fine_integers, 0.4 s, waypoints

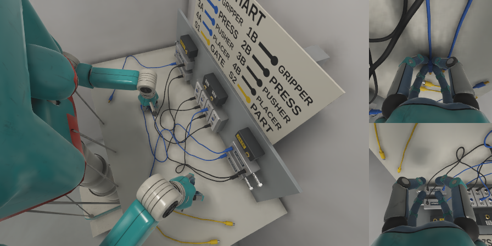R 334 -280 160, 44 1 -90, 63 71 31, 30, tips 0 -22 123, 22 0 123, 0 22 123, -22 0 123. L 339 155 15, 1 18 -98, -74 -67 -13, 15, tips 0 13 123, 15 0 123, 0 -15 124, -14 0 124. Base. Camera 237 -331 764, 26 40 -88, 91 -40 9
33356,-28043,16033,10281,25112,2453,3012,0,-2151,12272,2163,0,12289,0,2202,12342,-2230,0,12271,33921,15512,1467,-27231,11942,955,1461,0,1344,12330,1481,0,12343,0,-1457,12367,-1428,0,12376,0,0,0

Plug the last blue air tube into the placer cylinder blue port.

33367,-28042,16030,10279,25111,2450,3029,0,-2183,12248,2172,0,12285,0,2200,12357,-2228,0,12265,33901,15548,1412,-27227,11940,974,0,0,667,12257,741,0,12102,0,-789,12085,-754,0,12091,5,0,0
